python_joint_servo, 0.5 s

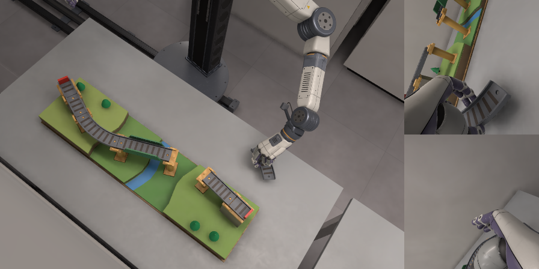R joints 40 40 -49 141 9 -61 148, 483 -14 1172, 37 93 -4, 91 -37 -21, 96, tips 15 -12 123, 21 106 124, 4 106 125, -13 107 122, -28 104 102. L joints -40 58 33 73 109 -44 -91, 337 692 807, 20 27 -94, -87 49 -5, 39, tips 15 -19 125, 24 -74 126, 6 -74 125, -10 -40 61, -21 -39 55. Torso joints 735. Base. Camera 889 782 2033, -34 -24 -91, -70 71 8
right.servo_j([0.695, 0.703, -0.848, 2.466, 0.157, -1.068, 2.583])
right.gripper.move(0.096)
right.move_thumb(0.015, -0.012, 0.123)
right.move_index(0.021, 0.106, 0.124)
right.move_middle(0.004, 0.106, 0.125)
right.move_ring(-0.013, 0.107, 0.122)
right.move_little(-0.028, 0.104, 0.102)
left.servo_j([-0.700, 1.007, 0.580, 1.269, 1.910, -0.767, -1.594])
left.gripper.move(0.039)
left.move_thumb(0.015, -0.019, 0.125)
left.move_index(0.024, -0.074, 0.126)
left.move_middle(0.006, -0.074, 0.125)
left.move_ring(-0.010, -0.040, 0.061)
left.move_little(-0.021, -0.039, 0.055)
torso.move(0.735)
base.move(0.000, 0.000, 0.000)

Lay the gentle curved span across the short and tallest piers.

left.servo_j([-0.785, 0.974, 0.619, 1.703, 1.140, -0.423, -0.675])
left.gripper.move(0.024)
left.move_thumb(0.015, -0.031, 0.122)
left.move_index(0.023, -0.068, 0.125)
left.move_middle(0.006, -0.067, 0.123)
left.move_ring(-0.010, -0.041, 0.057)
left.move_little(-0.021, -0.041, 0.051)
